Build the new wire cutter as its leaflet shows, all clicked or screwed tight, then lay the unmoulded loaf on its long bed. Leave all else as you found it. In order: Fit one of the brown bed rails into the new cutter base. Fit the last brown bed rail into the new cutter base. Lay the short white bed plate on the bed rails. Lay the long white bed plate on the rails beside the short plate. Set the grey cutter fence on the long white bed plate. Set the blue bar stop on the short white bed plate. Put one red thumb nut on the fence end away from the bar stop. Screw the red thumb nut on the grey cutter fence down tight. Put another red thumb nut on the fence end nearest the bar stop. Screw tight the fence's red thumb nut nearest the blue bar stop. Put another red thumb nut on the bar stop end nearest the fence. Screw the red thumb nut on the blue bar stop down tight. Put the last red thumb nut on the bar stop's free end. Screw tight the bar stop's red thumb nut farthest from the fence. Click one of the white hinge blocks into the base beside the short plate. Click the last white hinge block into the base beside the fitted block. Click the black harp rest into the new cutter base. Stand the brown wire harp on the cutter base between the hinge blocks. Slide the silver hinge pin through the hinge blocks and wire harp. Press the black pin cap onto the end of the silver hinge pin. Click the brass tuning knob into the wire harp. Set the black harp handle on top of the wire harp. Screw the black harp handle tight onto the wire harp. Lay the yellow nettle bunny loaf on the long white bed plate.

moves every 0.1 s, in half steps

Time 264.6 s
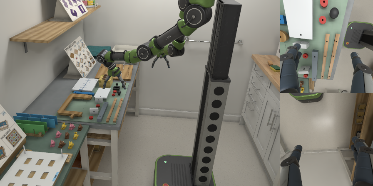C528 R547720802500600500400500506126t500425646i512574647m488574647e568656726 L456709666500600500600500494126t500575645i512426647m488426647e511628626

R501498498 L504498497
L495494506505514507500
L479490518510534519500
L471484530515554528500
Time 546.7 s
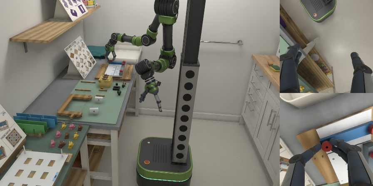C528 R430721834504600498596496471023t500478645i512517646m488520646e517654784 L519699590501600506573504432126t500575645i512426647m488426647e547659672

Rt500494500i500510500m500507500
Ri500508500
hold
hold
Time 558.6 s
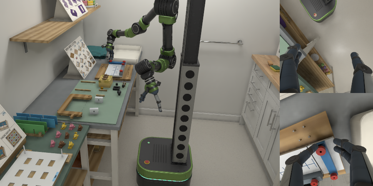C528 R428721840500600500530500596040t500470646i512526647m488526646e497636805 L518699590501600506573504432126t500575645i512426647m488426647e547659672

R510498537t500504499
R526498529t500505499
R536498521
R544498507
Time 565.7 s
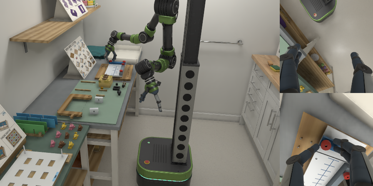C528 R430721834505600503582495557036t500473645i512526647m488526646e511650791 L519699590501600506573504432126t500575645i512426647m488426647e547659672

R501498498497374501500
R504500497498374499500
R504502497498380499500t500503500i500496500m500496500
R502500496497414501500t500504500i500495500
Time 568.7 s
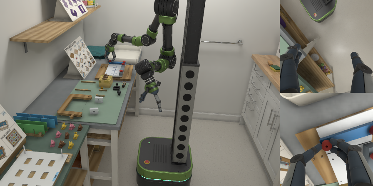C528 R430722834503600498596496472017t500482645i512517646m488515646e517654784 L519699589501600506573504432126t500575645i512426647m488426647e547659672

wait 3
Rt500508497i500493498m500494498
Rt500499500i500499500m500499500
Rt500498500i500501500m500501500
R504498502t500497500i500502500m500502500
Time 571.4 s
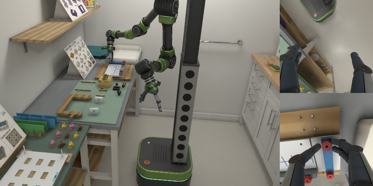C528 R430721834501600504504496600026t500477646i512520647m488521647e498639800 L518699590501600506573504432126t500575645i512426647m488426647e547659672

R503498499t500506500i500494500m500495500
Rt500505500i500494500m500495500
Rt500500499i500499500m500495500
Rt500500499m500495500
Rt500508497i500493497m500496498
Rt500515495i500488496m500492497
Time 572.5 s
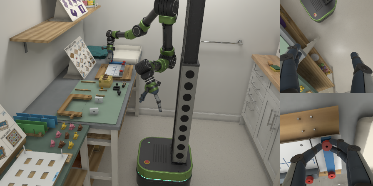C528 R430722834501600504514496599017t500482645i512516647m488516646e499640800 L519699590501600506573504432126t500575645i512426647m488426647e547659672

R500498500502598501500t500514495i500489496m500491497
R500498500500586500500t500515494i500488495m500490496
R502498501499556502500t500517493i500487495m500489495
R502498501t500518493i500486495m500488495
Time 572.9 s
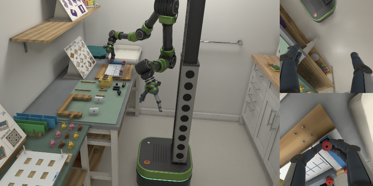C528 R430722834503600503557496582017t500482645i512516647m488516646e506646795 L519699590501600506573504432126t500575645i512426647m488426647e547659672

hold
hold
hold
R502498501500534500500
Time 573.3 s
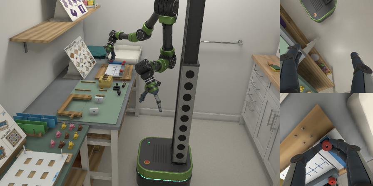C528 R430722834503600503560496580016t500482645i512516647m488516646e507646795 L518699590501600506573504432126t500575645i512426647m488426647e547659672

R502498501500568500500
R502498501500594500500
R502498501502598501500
R502498501502572501500
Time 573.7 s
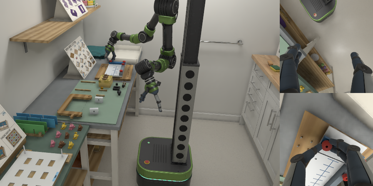C528 R430722834504600502588495547016t500482645i512515647m488516646e512650791 L519699590501600506573504432126t500575645i512426647m488426647e547659672

R502498501502542501500
hold
hold
hold
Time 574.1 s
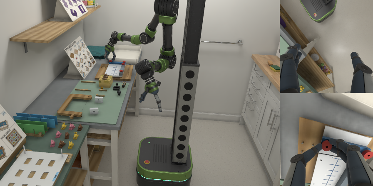C528 R430722834504600501595495531017t500482645i512515647m488516646e513652789 L519699590501600506573504432126t500575645i512426647m488426647e547659672

hold
R504498502500536500500
R504498502500570500500
R504498502500594500500
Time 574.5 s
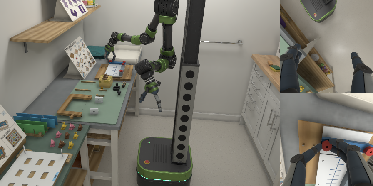C528 R430722834505600501599495516017t500482645i512515647m488516646e515652787 L518699590501600506573504432126t500575645i512426647m488426647e547659672

R504498502499598502500
R502496501501572503500
hold
R503498499
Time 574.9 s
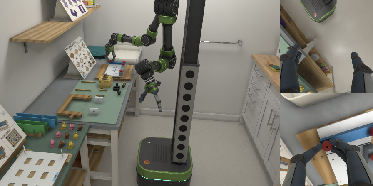C528 R430721834504600499596496474017t500482645i512515647m488517646e517654784 L518699590501600506573504432126t500575645i512426647m488426647e547659672

hold
R503498499500504500500
Rt500517493i500488495m500485494
hold
Rt500509497i500494498m500492498
Rt500501500i500500501m500500501
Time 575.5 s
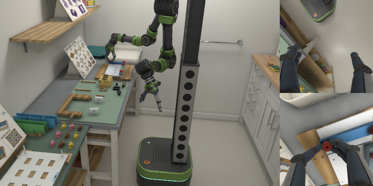C528 R430722835504600499596496471017t500482645i512515647m488518646e517654784 L519699590501600506573504432126t500575645i512426647m488426647e547659672

Rt500499500i500502500m500501500
Rt500497500i500503500m500502500
Rt500497499i500504499m500503499
R502498496t500493500i500511500m500508500
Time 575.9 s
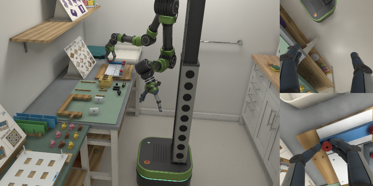C528 R430721835504600498596496471023t500479645i512518647m488520647e517654784 L519699590501600506573504432126t500575645i512426647m488426647e547659672

Ri500511500m500506500
Ri500507500
Ri500502500
hold
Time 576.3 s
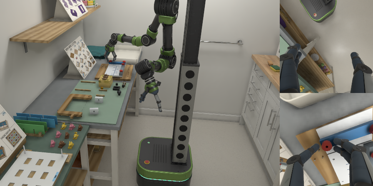C528 R430721834504600499596496471037t500473646i512527647m488526647e517654784 L519699590501600506573504432126t500575645i512426647m488426647e547659672

R503496499500478500500i500499500
R503494499500440500500
R503492499500404500500
R501494498500384500500
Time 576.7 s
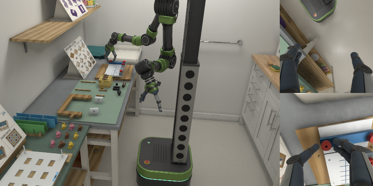C528 R431721834505600500600495497036t500473646i512526647m488526647e516653785 L519699590501600506573504432126t500575645i512426647m488426647e547659672

R499496497500376500500
R499496497499374502500
R501496498499374502500
R501496498499374502500
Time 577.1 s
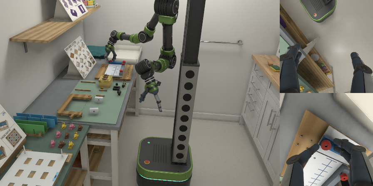C528 R430721834504600503577495564036t500473646i512526647m488526647e510649792 L519699590501600506573504432126t500575645i512426647m488426647e547659672

R501498498497374501500
R502502496498374499500
R502502496498396499500t500505500i500495500m500494500
R503500495498434499500
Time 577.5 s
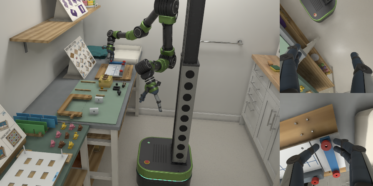C528 R430721834501600505517495598035t500474646i512525647m488525647e500641799 L519699590501600506573504432126t500575645i512426647m488426647e547659672

Rt500505500i500495500
Rt500505500i500495500m500494500
R503498499t500505500i500495500m500494500
Rt500505500i500495500m500494500
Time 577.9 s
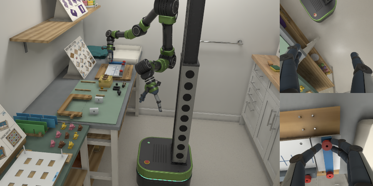C528 R431721834501600504504496600022t500480646i512520647m488518647e498639800 L519699590501600506573504432126t500575645i512426647m488426647e547659672

Rt500503500i500499500m500494500
Rt500504499i500497499m500497499
Rt500510496i500492497m500492497
Rt500516493i500488495m500489495
R502498501500518500500t500512495i500490497m500491496
R500498500502550501500t500512495i500490497m500490496
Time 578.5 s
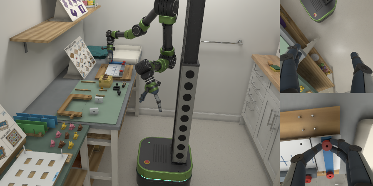C528 R431722834501600504506496600017t500482645i512517646m488516647e498639800 L519699590501600506573504432126t500575645i512426647m488426647e547659672

R499498502502580501500
R500498500501598503500t500515495i500489497m500489496
R500496500499586502500t500517494i500488496m500487495
R497496501499556502500t500518493i500487495
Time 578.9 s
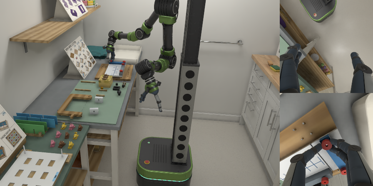C528 R431721833503600504550495586016t500482645i512518647m488513646e505645796 L519699589501600506573504432126t500575645i512426647m488426647e547659672

Ri500486495m500490496
R498498504
hold
hold
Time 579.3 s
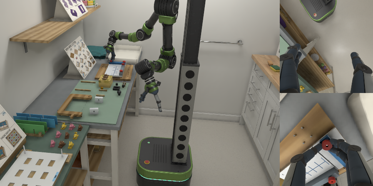C528 R430722833504600503560496580016t500482645i512517647m488514646e506646795 L518699590501600506573504432126t500575645i512426647m488426647e547659672

R500498504502536501500
R500498504502568501500
R500498504502594501500
R501498503501598503500
